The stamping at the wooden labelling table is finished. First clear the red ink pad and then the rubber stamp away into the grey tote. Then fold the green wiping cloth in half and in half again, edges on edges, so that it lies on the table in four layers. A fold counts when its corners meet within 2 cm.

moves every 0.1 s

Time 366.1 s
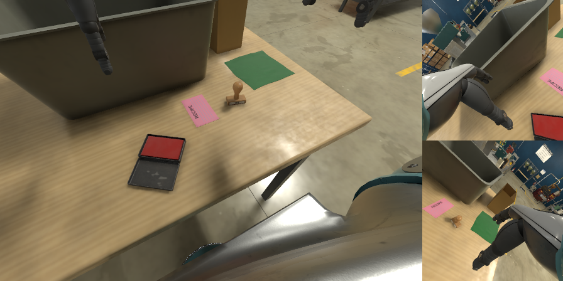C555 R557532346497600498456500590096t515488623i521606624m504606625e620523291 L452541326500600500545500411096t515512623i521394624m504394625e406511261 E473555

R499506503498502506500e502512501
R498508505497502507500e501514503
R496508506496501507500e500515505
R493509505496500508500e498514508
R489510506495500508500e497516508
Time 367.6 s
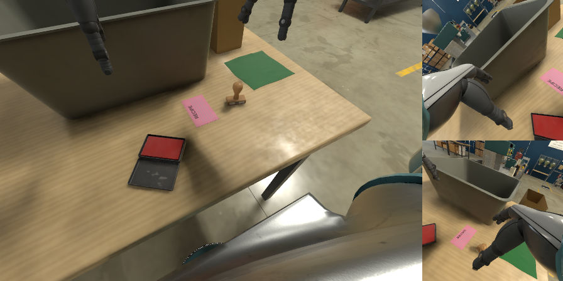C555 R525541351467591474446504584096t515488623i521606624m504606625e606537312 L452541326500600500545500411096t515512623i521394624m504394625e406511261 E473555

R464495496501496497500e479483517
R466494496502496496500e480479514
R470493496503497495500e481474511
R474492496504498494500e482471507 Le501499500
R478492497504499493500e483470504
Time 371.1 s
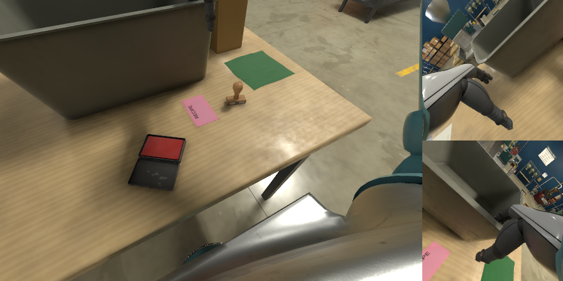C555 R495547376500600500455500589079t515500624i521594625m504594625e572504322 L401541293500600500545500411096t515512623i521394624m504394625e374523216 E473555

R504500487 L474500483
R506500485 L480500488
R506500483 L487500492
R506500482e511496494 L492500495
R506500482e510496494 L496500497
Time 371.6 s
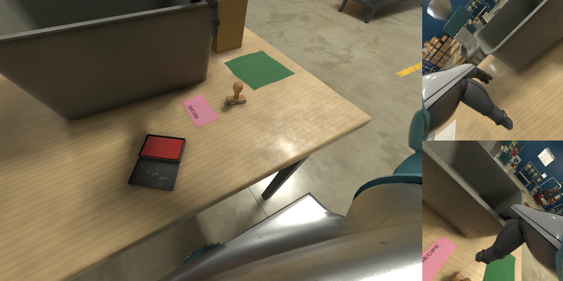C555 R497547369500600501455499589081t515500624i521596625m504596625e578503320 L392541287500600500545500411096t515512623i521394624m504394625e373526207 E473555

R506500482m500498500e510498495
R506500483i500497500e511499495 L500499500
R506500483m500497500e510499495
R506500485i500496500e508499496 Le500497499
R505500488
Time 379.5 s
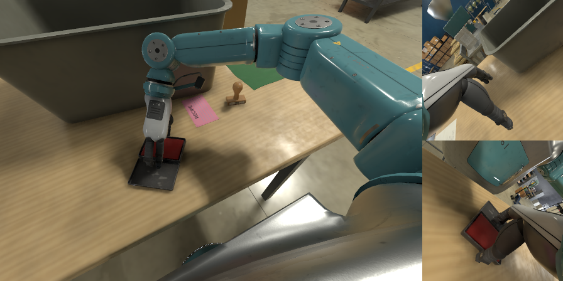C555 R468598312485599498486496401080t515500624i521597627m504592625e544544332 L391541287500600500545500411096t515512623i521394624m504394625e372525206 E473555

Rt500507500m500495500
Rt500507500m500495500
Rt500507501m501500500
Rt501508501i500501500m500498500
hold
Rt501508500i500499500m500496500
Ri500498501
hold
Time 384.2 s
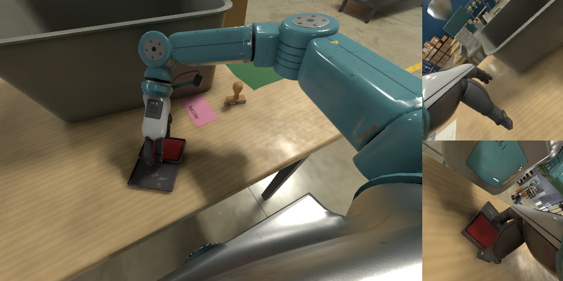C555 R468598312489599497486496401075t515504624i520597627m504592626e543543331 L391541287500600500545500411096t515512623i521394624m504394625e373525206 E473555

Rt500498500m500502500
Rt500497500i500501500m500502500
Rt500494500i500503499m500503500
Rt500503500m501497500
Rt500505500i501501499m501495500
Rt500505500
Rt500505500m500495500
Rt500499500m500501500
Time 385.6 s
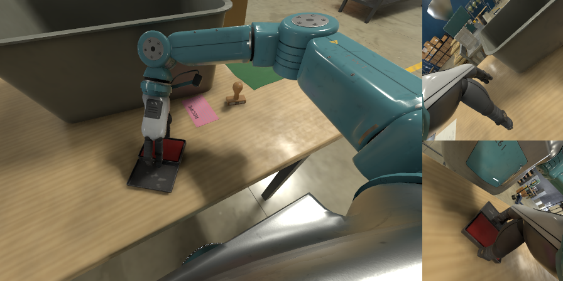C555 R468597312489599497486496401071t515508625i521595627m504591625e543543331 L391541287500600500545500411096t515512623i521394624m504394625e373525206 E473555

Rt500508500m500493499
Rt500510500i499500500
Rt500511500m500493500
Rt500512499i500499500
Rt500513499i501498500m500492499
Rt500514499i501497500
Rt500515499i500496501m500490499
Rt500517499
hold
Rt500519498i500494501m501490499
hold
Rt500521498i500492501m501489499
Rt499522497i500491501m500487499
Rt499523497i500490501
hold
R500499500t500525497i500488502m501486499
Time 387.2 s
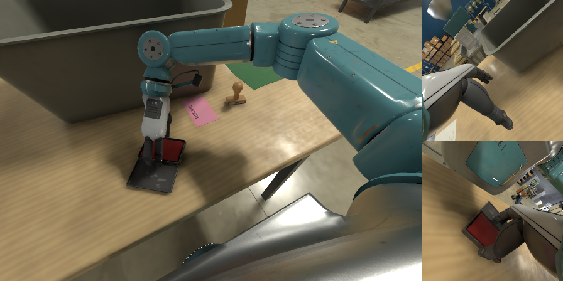C555 R468597312489599497486496401069t515509625i521595627m504591625e543543331 L391541287500600500545500411096t515512623i521394624m504394625e373525206 E473555

R501490498501501500500
R502479496502503500500t500527496i500486502m501485499
R503467496502506500500t501529495i500486501m500483498
R504458497502510500500e515474502
R504451502501515500500t502531494i500486500m500482497e517470501
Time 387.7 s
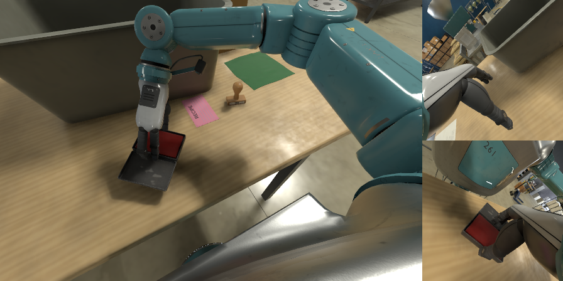C555 R470585311489599501477499403067t514510625i521593628m504591626e547535332 L391541287500600500545500411096t515512623i521394624m504394625e373525206 E473555

R504448507500518499500e518470499
R503448512499519499500t502532494i500485501e516471497
R503450514499519499500
R503453515499519500500
R503455516499519500500
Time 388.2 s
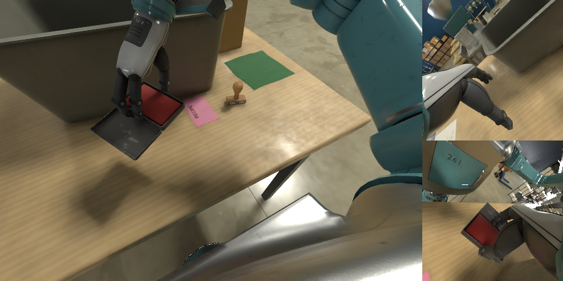C555 R472558316491600504446499416067t515510625i521592627m504591625e555521331 L391541287500600500545500411096t515512623i521394624m504394625e373525206 E473555

R503456517499519499500e509476493
R502457517498519499500e509476492
R502460519498519500500
R503463520499520500500
R502467522499520499500
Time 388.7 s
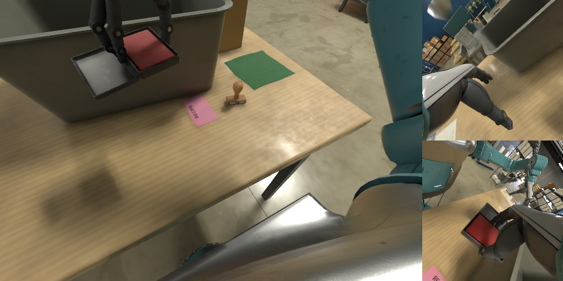C555 R473538325493600504422497437067t515510625i521592627m504591625e559510327 L391541287500600500545500411096t515512623i521394624m504394625e373525206 E473555

R501470524499519499500
R500476528499519499500
R500482531498519499500e497488494
R499488533498519499500e494489495
R498491534499519499500
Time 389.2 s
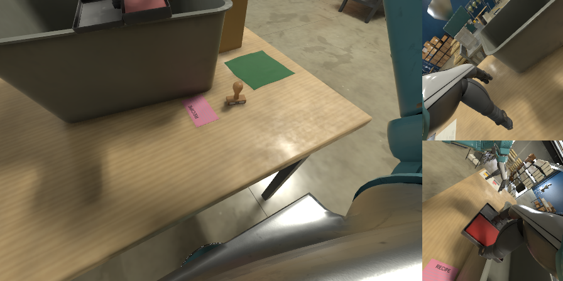C555 R473525341497600502404497472067t515510625i521592627m504591625e557503324 L391541287500600500545500411096t515512623i521394624m504394625e373525206 E473555

R498495536499519499500
R498498536498519499500
R498502536498520498500
R498503536499520498500
R498505535499519498500
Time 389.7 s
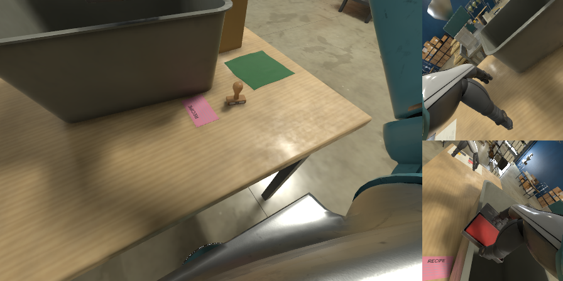C555 R473524360500600499400500507067t515510625i521592627m504591625e550503323 L391541287500600500545500411096t515512623i521394624m504394625e373525206 E473555

R499508534498519498500
R499511533498519497500
R500514531498519497500
R501518528498519496500
R502524525498518495500
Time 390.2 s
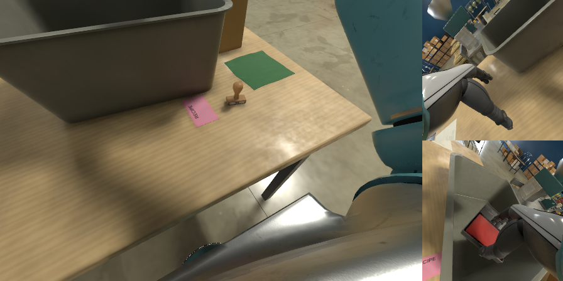C555 R473531377504600493409507541067t515510625i521592627m504591625e539505323 L391541287500600500545500411096t515512623i521394624m504394625e373525206 E473555

R503530520497518494500e487508500
R504537515496518494500e495509502
R506542511496517493500
R507549507495516492500
R508551504495516492500
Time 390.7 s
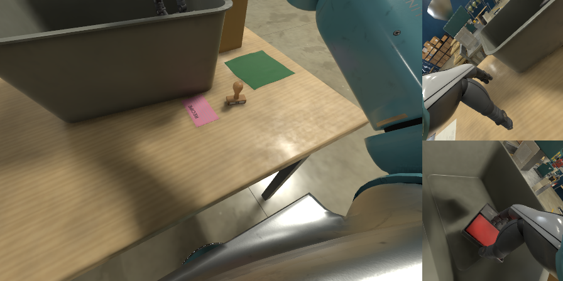C555 R476551384513598483428521566067t515510625i521592627m504591625e535512325 L391541287500600500545500411096t515512623i521394624m504394625e373525206 E473555

R510551502495516492500
R509548500495515492500t503532494i499485501m500481498
R508544499496513493500e497512503
R506536498497510495500
R506528497498508496500
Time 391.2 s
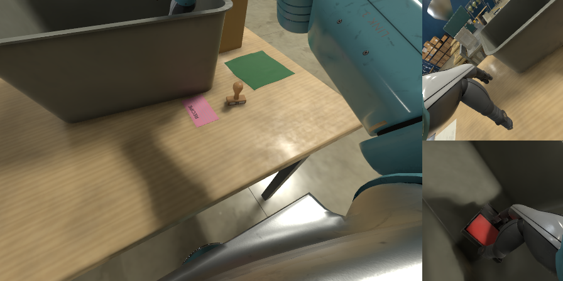C555 R481575383519594471450535579067t516510625i520592627m504591626e535520327 L391541287500600500545500411096t515512623i521394624m504394625e373525206 E473555

R505524497498506496500
R504518499498505497500
R503512499499504498500
R502507499
R501504500
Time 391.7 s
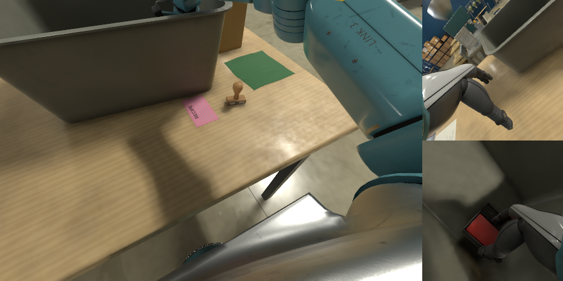C555 R483584382521592467459539582067t516510625i520592627m504591626e535523328 L391541287500600500545500411096t515512623i521394624m504394625e372525206 E473555

hold
hold
Rt500532494
hold
R499501501
R498503502501501500500
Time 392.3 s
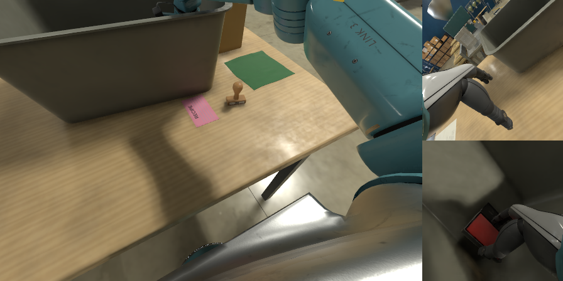C555 R483584383521592467458539582067t515510625i520592627m504591626e534523328 L391541287500600500545500411096t515512623i521394624m504394625e372525206 E473555

R497504502
R497504502501500500500
R498504502501500500500
R499504501501500500500
hold
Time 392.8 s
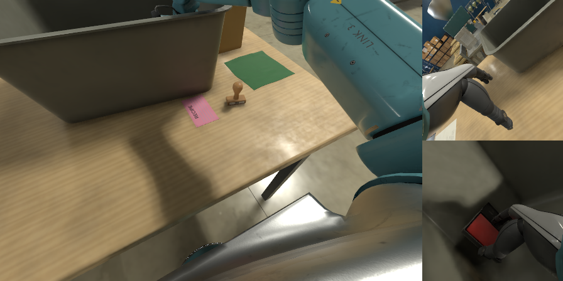C555 R481585384519593470459535584067t515510625i520592627m504591626e534524328 L391541287500600500545500411096t515512623i521394624m504394625e373525207 E473555

R500503500
hold
hold
R500501500500500500500
R500501500499500499500
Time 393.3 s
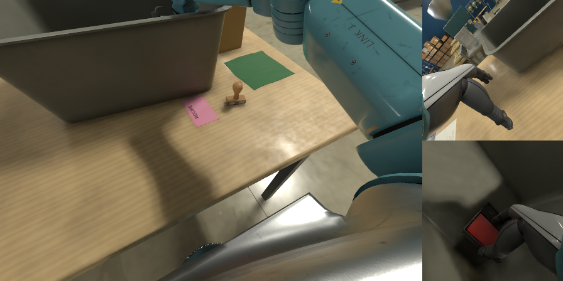C555 R481585384519594471458534584067t515510625i520592627m504591626e535524328 L391541287500600500545500411096t515512623i521394624m504394625e372525206 E473555

hold
hold
hold
hold
R501503498t500523497i500490501m501487499
Rt500507500i500497501m500496500
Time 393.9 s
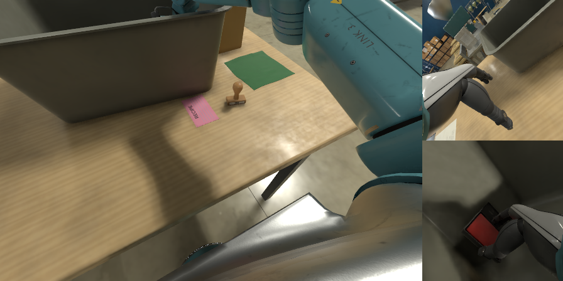C555 R481585384519594471459535584067t515510625i520592627m504591626e534524328 L391541287500600500545500411096t515512623i521394624m504394625e373525206 E473555

Rt500499500i500501500m500501500
R501502499498500499500t500499500i500501500m500501500
Rt500499500i500501500m500502500
Rt500498500i500503500m500503500
Rt500488499i500507498m500508499
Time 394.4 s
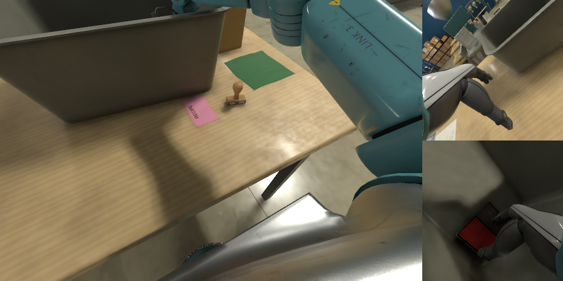C555 R481586384520593469459536584073t515507625i520596627m504594626e534524328 L391541287500600500545500411096t515512623i521394624m504394625e373525206 E473555

Rt500488500i501508498m500505500
Ri501509498m500502500
Rt500497500m500499500
hold
Ri500499501
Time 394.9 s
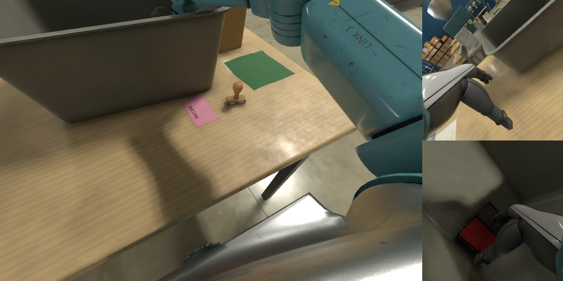C555 R481586384520593469459537583090t515496625i521604625m504598626e534524328 L391541287500600500545500411096t515512623i521394624m504394625e373525206 E473555

Ri500497501
Ri500496501
Ri500497500
Ri500501499
hold
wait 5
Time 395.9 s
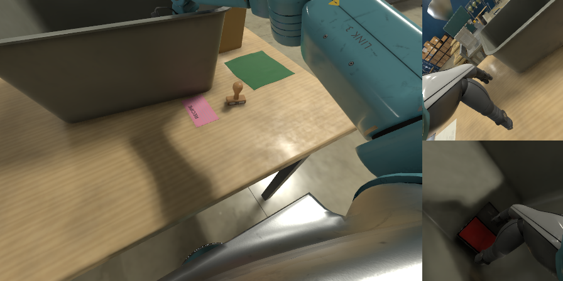C555 R481586384520593469459536584086t515496624i521596627m504598626e534524328 L391541287500600500545500411096t515512623i521394624m504394625e373525206 E473555

R501491500t500503500m500497500
R502481499499500500500t500509500i500499498m500492500
R503469500500501500500t500512500i500496498m500489500
R504460501502502501500t500511500m500489500
R506451502503503502500t500504500i500493499m500495500
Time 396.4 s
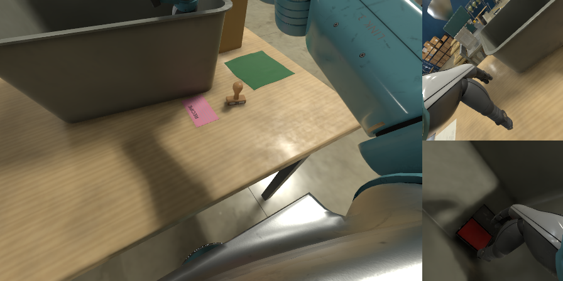C555 R482574384519593470460535584067t515507625i521592625m504587626e535519327 L391541287500600500545500411096t515512623i521394624m504394625e373525206 E473555

R508447502504503502500t500503500i500495500m500496500
R509445502505504503500i500494500e508471493
R511445501505504503500t500499500i500499500m500499500e508471492
R514446499505505503500t500506499i500495500m500497499e511472491
R517448497505505503500t500501500i500497500m500500499
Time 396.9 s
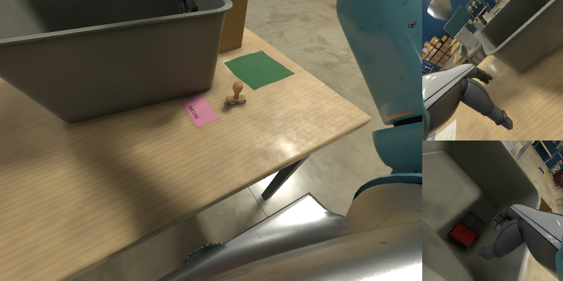C555 R487548385513596476464527589061t515509625i521586625m504584626e541505323 L391541287500600500545500411096t515512623i521394624m504394625e373525206 E473555

R524452494504505502500t500504500i500496500m500498500
R532458491503506502500t500498500i501500500m500501500
R541470489501507501500
R549483489500508500500i500501500m500501500
R552499488498508500500
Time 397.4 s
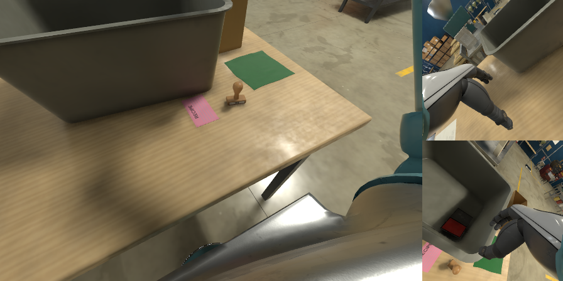C555 R503527381507598481473521594057t515511624i522583625m504583625e560494319 L391541287500600500545500411096t515512623i521394624m504394625e373525206 E473555

R550512487497507500500
R539526483496506500500
R528538480495505499500
R517546478494504499500
R508548476494503499500e525524503
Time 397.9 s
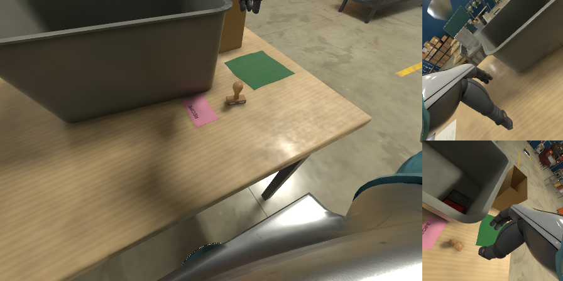C555 R523539372505597475485526595058t515511624i521583625m504583625e583500316 L391541287500600500545500411096t515512623i521394624m504394625e373525206 E473555

R502549476494503500500
R499549477495502500500
R497544481496502500500
R496537485497501499500
R496530489
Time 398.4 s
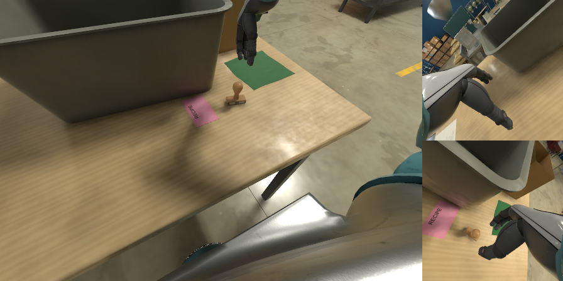C555 R523565359505594466489534593058t515511624i521583625m504583625e589511318 L391541287500600500545500411096t515512623i521394624m504394625e373525206 E473555

R497524493499500500500
R499516497e500502501
R500510499
R499505500
hold
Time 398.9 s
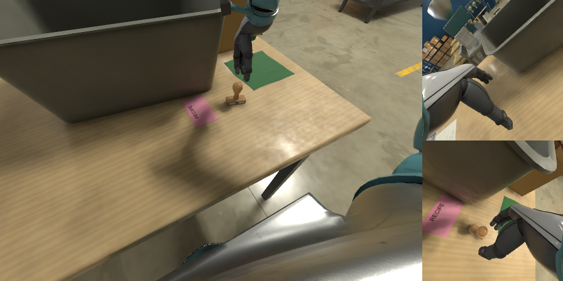C555 R523574357505594465489535593058t515511624i521583625m504583625e589513319 L391541287500600500545500411096t515512623i521394624m504394625e372525206 E473555

hold
hold
R498506501499500500500
R496514503
R495520503
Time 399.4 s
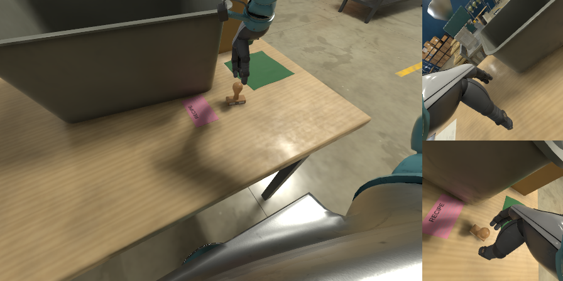C555 R522576358505593464489536593058t515511624i521583625m504583625e588514320 L391541287500600500545500411096t515512623i521394624m504394625e372525206 E473555

R496522503
R497519502501500500500e498512505
R499516501e499511504
R500511500e501508502
R500507500
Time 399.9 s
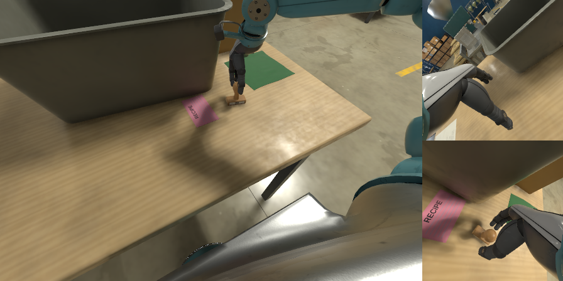C555 R521586359505593465489535593058t515511624i521583625m504583625e587518322 L391541287500600500545500411096t515512623i521394624m504394625e373525206 E473555

hold
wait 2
R500500500
Rt500503500i500497500m500497500
Rt500506500i500495500m500495500
Ri500495500
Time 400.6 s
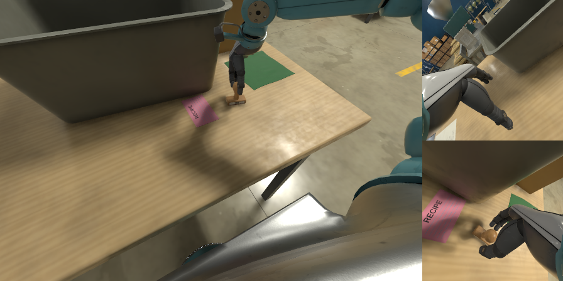C555 R520586359505594465489535593051t515514624i521580625m504580625e587519322 L391541287500600500545500411096t515512623i521394624m504394625e373525206 E473555

Rt500505500i500495500m500495500
Rt500504500i500495500m500495500
Rt500504500i500495500m500495500
Ri500495500m500495500
Rt500504500i500495500m500495500
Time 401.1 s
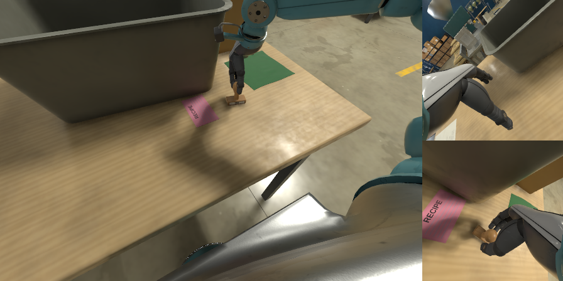C555 R520586359505594465489535593038t515520624i521573625m504572625e587519322 L391541287500600500545500411096t515512623i521394624m504394625e373525206 E473555

Ri500495500m500495500
Rt500504500i500495500m500495500
Rt500504500i500495500m500495500
Rt500504500i500495500m500495500
Rt500504500i500495500m500495500
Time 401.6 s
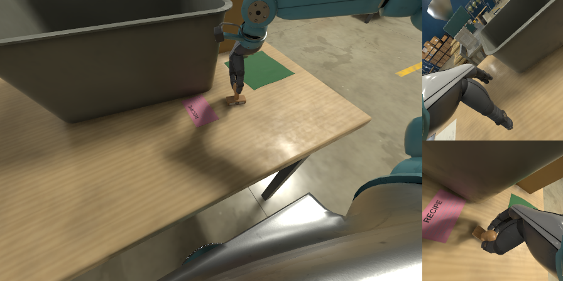C555 R520586359505594465489535593026t515524624i521566625m504565625e587519322 L391541287500600500545500411096t515512623i521394624m504394625e373525206 E473555

Rt500499500i500495500m500499500
Rt500504499i500498499m500499499
Rt501512497i500495498m500497498
Rt501515497i500494498
Rt501513497m500496499
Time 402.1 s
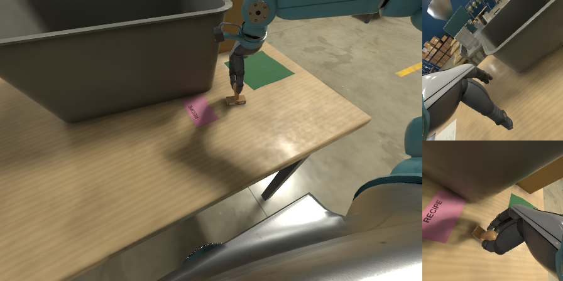C555 R520586359505594465489535593024t516526624i521564625m504565625e587519322 L391541287500600500545500411096t515512623i521394624m504394625e373525206 E473555

Ri499492498m500495499
hold
hold
R501490499499500500500
R502479498
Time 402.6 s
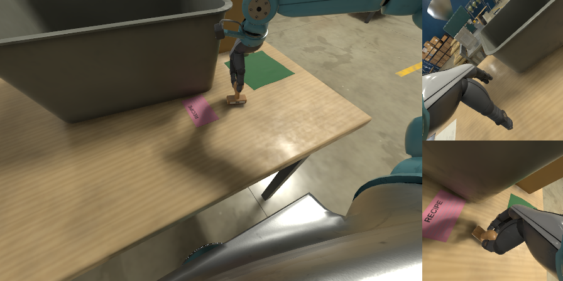C555 R521583358505593464489536593023t516526624i521564625m503565625e587518322 L391541287500600500545500411096t515512623i521394624m504394625e373525206 E473555

R503468498
R504460497
R506452496500500501500e506484491
R507448495e506483490
R505446495500499502500t500512497i500491497e503483491
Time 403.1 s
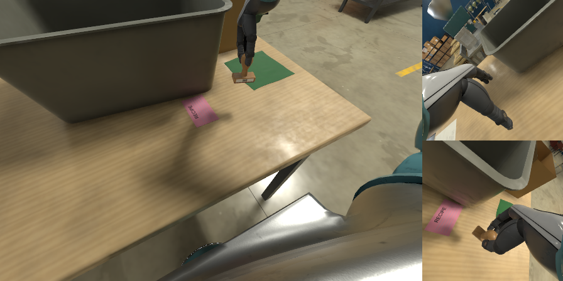C555 R523560357503593464488536593023t516526624i521564625m503565625e590512318 L391541287500600500545500411096t515512623i521394624m504394625e372525206 E473555

R501447495m501495498e498483493
R495446495500499501500t500511498i500492498e492480494
R490447496501498501500t500512497i500492498e485478496
R484448498501498501500t500512497e479476497
R480450500501498501500e474476498
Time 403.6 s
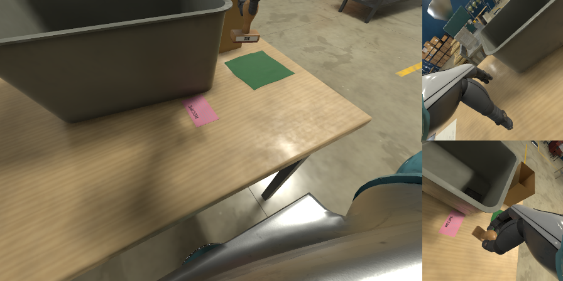C555 R520535355502594466485534593023t515526624i521564625m504564625e585501315 L391541287500600500545500411096t515512623i521394624m504394625e373525206 E473555

R475454505502498501500e467477499
R470459511503498501500e460479500
R464470520504498501500
R460482527505499501500t501514497m500494498
R458497530504499501500t501516496i499490497
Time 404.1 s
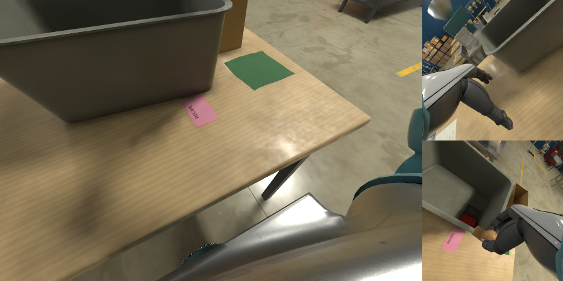C555 R501516364501596471481528594023t515526624i522564625m504564625e563492316 L391541287500600500545500411096t515512623i521394624m504394625e373525206 E473555

R458509530503499500500t501517495i499489496m500493497
R460523526
R463534520
R468541515
R471545510499500499500e475519505
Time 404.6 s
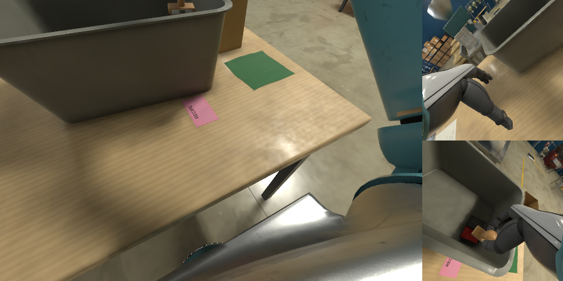C555 R483529375502596473480527594022t515526624i521563625m504564625e540500320 L391541287500600500545500411096t515512623i521394624m504394625e373525206 E473555

R473547505498500498500
R473548502498500498500
R476549499497500499500t501514496i499491497m501495498
R478550496497500499500t501512497i499493498
R479550494497500498500
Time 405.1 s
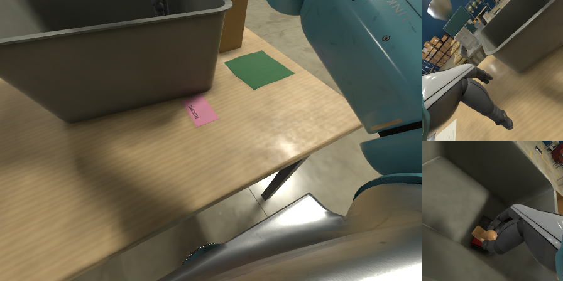C555 R469557374505594467481533592023t515526624i521564625m504564625e529511323 L391541287500600500545500411096t515512623i521394624m504394625e372525206 E473555

R480549492497500498500
R483545492498500499500e487518501
R487540492498500499500
R490533493t501513497i500492498
R493528495499500499500t501514497
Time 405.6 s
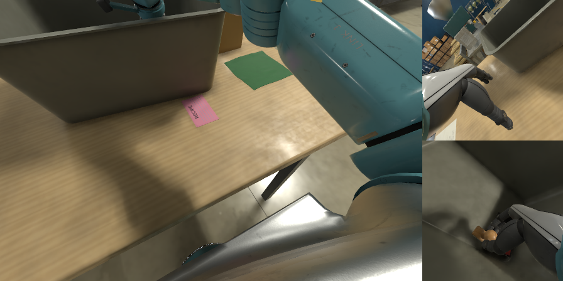C555 R462577371507593463482537591023t515526624i521564625m504564625e522522323 L391541287500600500545500411096t515512623i521394624m504394625e373525206 E473555

R495522497
R498517497
R500512498
R500507499
R500503500
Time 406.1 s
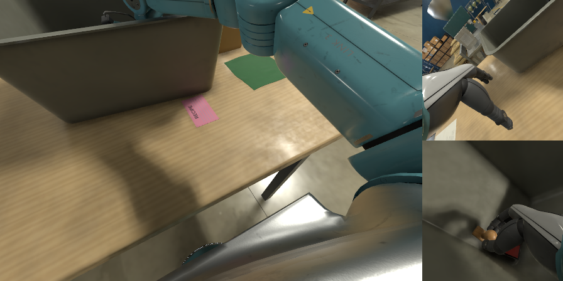C555 R460585369508593463482538591023t515526624i521564625m504564625e522526324 L391541287500600500545500411096t515512623i521394624m504394625e372525206 E473555

R500501500
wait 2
Rt501507499i500496499m500497500
Rt500501500i500501500m500500501
Rt500499500m500501500
Rt500499500i500502500m500502500
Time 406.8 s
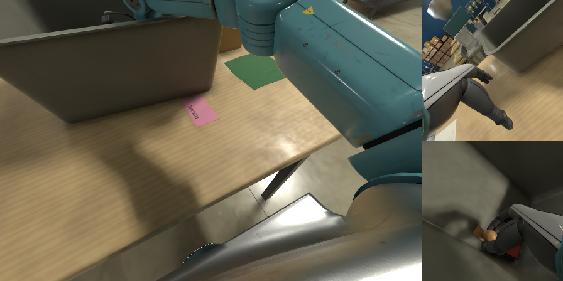C555 R460585370508593463482538591026t515524625i522565625m504565626e522526324 L391541287500600500545500411096t515512623i521394624m504394625e372525206 E473555

Rt500499499i500502500m500503499
Rt500498500i500503500m500503500
Rt500492500i500510500m500509500
Rt500489500i500514500m500513500
hold
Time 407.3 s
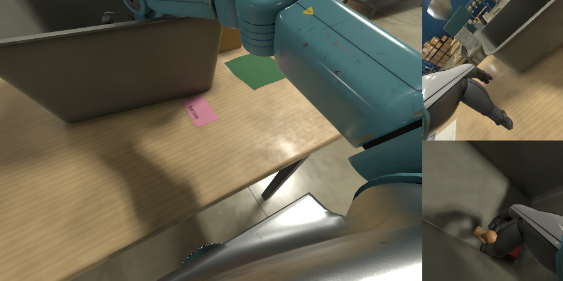C555 R460585370508593463482538591046t515516624i522577625m504577625e522526324 L391541287500600500545500411096t515512623i521394624m504394625e373525206 E473555

Rt500496500
hold
hold
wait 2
R500491501t500495500i499505500m500505500
R500481503499500500500t500490500i499510500m500510500
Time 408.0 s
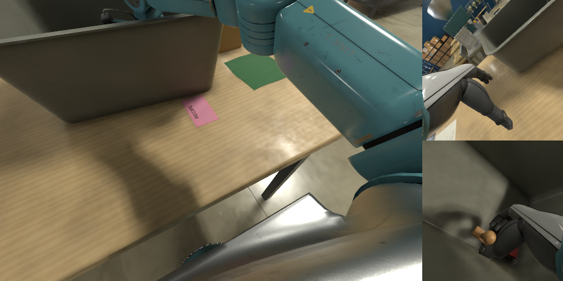C555 R461584370508593463482538591054t515513624i521581625m504581625e522526324 L391541287500600500545500411096t515512623i521394624m504394625e373525206 E473555

R502470507500499500500t500489500i500511500m500511500
R505463510501499501500t500492500
R511456512503498502500
R517452514504498502500i500501500
R524452514505497502500
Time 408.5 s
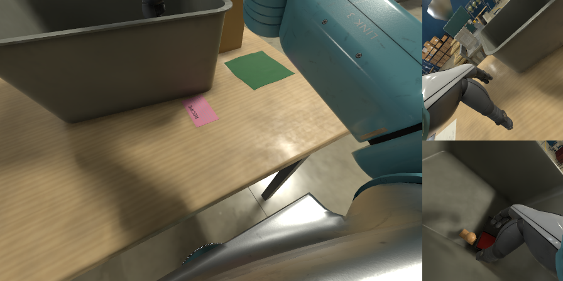C555 R465564375507594466479534592076t515501625i521592625m504592625e522518322 L391541287500600500545500411096t515512623i521394624m504394625e372525206 E473555

R528455514506496502500e528473503
R531457514507496503500e534471502
R533458513507496503500
R535460512506496503500
R538462512506496502500
